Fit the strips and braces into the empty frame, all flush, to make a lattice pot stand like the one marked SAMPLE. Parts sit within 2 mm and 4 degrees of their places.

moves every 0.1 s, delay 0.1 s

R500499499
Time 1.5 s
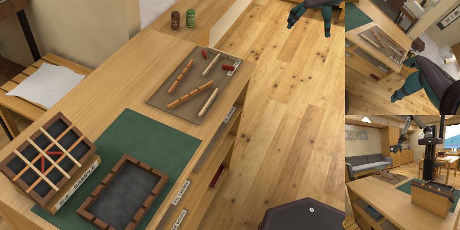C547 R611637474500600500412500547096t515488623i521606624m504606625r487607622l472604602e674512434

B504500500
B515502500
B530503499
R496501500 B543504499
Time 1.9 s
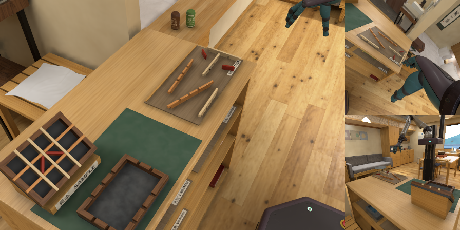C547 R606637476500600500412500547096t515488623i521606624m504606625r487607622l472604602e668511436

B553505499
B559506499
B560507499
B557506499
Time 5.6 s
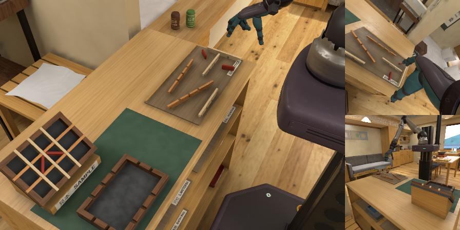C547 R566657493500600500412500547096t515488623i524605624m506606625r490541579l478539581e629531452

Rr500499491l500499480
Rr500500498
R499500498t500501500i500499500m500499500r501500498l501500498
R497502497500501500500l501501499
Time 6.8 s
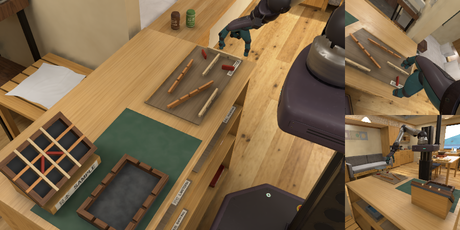C547 R554666484501600499418501557076t515503625i524594626m506595625r490540566l479539559e648563459

R455526471501512500500t500509499i500490499m501488500e490589524
R452527468501512500500t500510500i500491500m500488500
R453528468501512500500t500510500i500489500m500488500l500501500e463577524
R456527470501511500500t500510500i500488500m500488500
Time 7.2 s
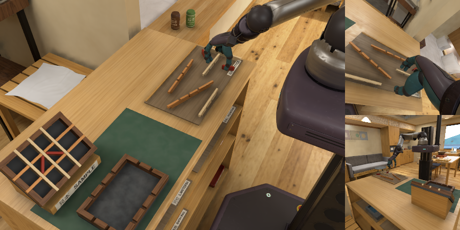C547 R539675474501600499426501567052t515514625i524581626m506580625r490540566l479539560e642590468

R461526473501510500500t500509500i500488500m500488500e456558515
R466524476501509500500t500509500i500494500m500495500
R472519479500507500500t500503500i500495500m500495500
R477515483500506500500t500504500e470529504
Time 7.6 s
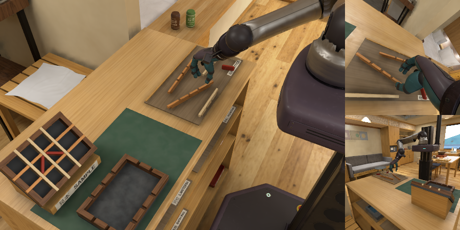C547 R526683467500600500434500575030t515525625i524570626m506569625r490540566l479539560e628607472

R483511487500504500500t501508498i499494499m500494499r500500499l500500499
R487508490501503500500t500502500i500499500m500499500r500500501l501500500
R491505493501502500500m500501500
Rr500500501
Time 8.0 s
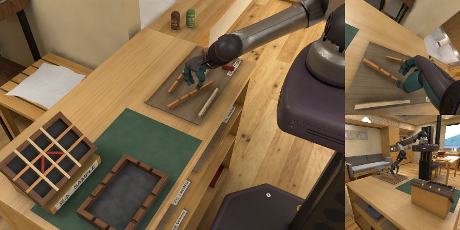C547 R521687463501600500437500578024t515528624i524567625m506566625r490540566l479539560e621613473

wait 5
R501499499
hold
hold
R501500499
R501502498t500501500i500499500m500499500
R501505498
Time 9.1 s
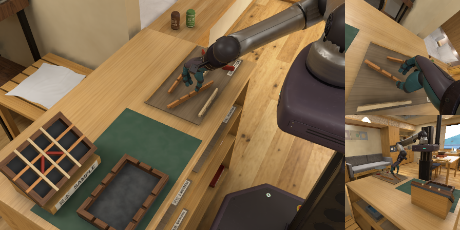C547 R521687463501600500437500578026t515527625i524567626m507567625r490540567l479539560e621614473

R501509498t500502500
R501512499t500501500i500499500m500499500e502509497
R502513499t500502500
R502513499t500506498i500497499m500497499r500500499l500500499
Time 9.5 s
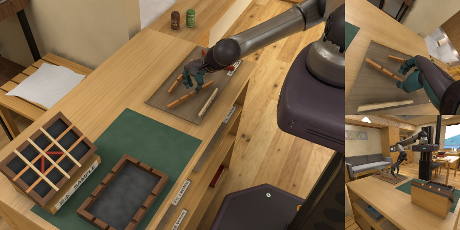C547 R521690462501600500437500578023t515528625i524566626m506566625r490540567l479539560e621616472

R501511498499500501500t500501500i500499500m500499500l499500500
R501509498i500499500m500499500
hold
R501503499l501500500
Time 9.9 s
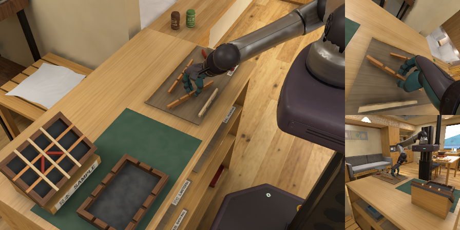C547 R521694462500600500437500578020t515530624i524564625m506565625r490540566l478539560e621618471

hold
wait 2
R500500499t500501500
R500501500t500506498i500498499m500498499
Rt500504500i500496500m500496500
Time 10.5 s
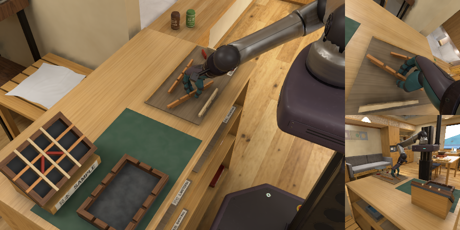C547 R521695462500600499437500578019t515530625i524564625m506564625r490540566l479539560e621618471

Rt500506498i500497499m500498499
Rt501511497i499495499m500495499r500500497l500500497
Rt500501500i500499500m500499500r500500501l500499500
Rt501505498i499497499m500496499r500500499l500500499
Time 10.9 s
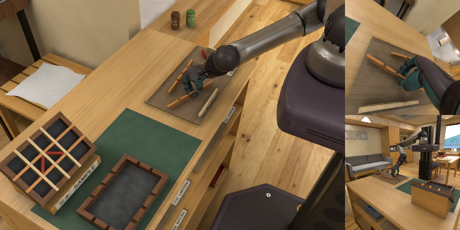C547 R521695462500600499437500578006t516539622i523560624m506560624r490540564l479539558e621618471

Rt501511496i499494498m499494498r500500497l500501498
Rt501514495i499493498m499493497r500500497l501501497
Ri499493498r500500497
Ri499492498r500500497l501501498
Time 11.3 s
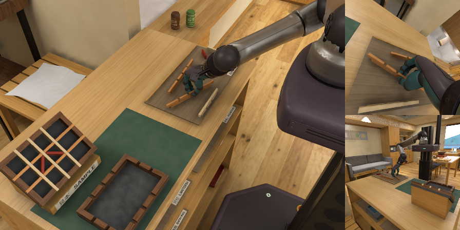C547 R521695462500600499437500578003t516540622i523559624m506558624r490540562l479540556e621618471

Rm500493497l500500498
Rt501513495r500500497l500500498
Ri499492497r500501497l500500498
hold
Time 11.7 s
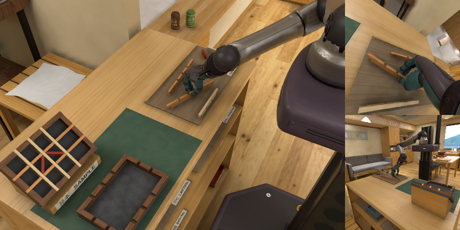C547 R521695462500600499437500578003t516540622i523558625m506558624r490540559l479540554e621618471

hold
R500494499r500501499l500501498
R500487498e500497502
R499478496
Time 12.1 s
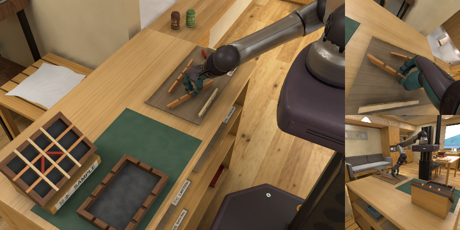C547 R521694462500600499437500578003t515540622i523558624m506558624r490541557l478541552e621617472

R497470493t501514495r499501499e497490505
R492466483501499500500
R485465471501497500500e478494507
R479469459501495501500
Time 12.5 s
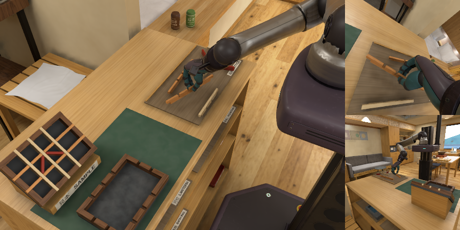C547 R519685459500600500437500578003t515540623i523558624m506558624r490542556l478541551e618614474

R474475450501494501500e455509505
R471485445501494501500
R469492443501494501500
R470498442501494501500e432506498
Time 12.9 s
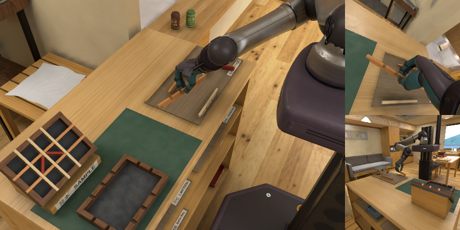C547 R510677443499600501432498573003t515540623i523558624m506558624r490542556l478541551e602617475

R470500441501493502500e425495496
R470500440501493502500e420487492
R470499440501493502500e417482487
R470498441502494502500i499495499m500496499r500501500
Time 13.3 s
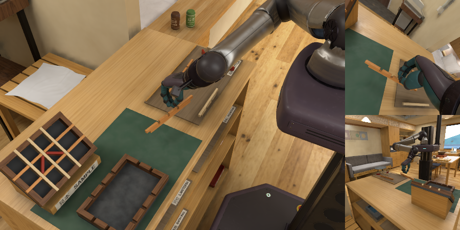C547 R500677424497600502427496568000t515546621i523554623m506554622r490542556l478541551e576615474

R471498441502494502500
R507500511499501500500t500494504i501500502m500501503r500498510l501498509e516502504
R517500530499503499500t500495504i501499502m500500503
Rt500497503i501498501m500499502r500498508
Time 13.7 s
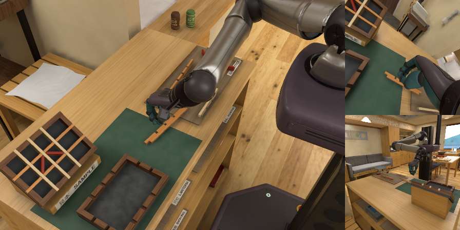C547 R493677414496600503424495565000t515544623i523555625m506554624r490541561l479540555e569614472

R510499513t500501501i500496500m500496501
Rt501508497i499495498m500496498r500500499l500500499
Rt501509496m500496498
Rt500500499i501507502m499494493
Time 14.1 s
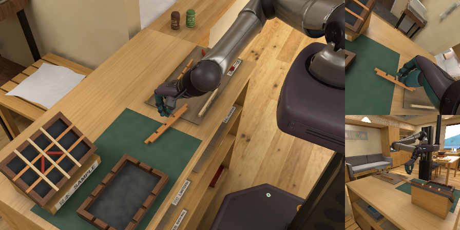C547 R497677420497600503426496567000t515543624i524551625m506552625r490540565l479539559e573614473

Rt499480503i500524504m499487480
Rt498457503i496541502m499488464r500500501
Rt498459501i492543497m501496462l500500501
Rt501468497i492530495m501503473
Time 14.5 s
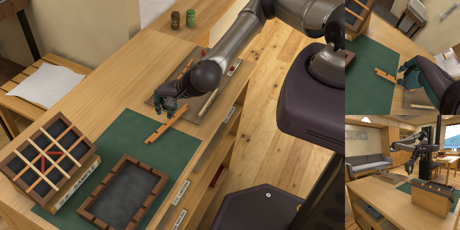C547 R497677420497600503426496567031t514515628i523583629m505538596r490540565l479539558e573614473

Rt501480496i494515496
hold
Rm500501497
hold
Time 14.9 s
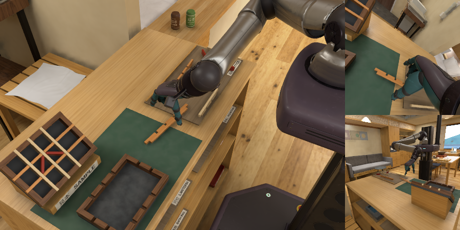C547 R497677420497600503426496567069t515489623i515604624m506542577r490540566l479539559e573614473

Rm500501498
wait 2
R501502501t500502501i500499500
R502505503500499500500t500509501i500495501
R503511507499499499500i500495501
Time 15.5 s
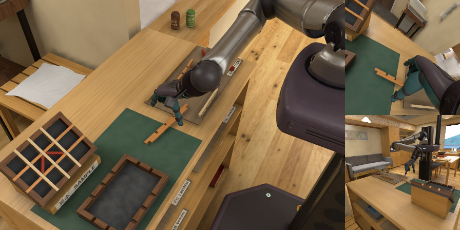C547 R497678420497600503425496567066t515490624i515599626m506543574r490540566l479539559e573614473

R504516510499498499500t501513501i500492500
R505521514499498498500i500495499e517502504
R506524515499497498500
R506525515499497498500t500502497i500494490
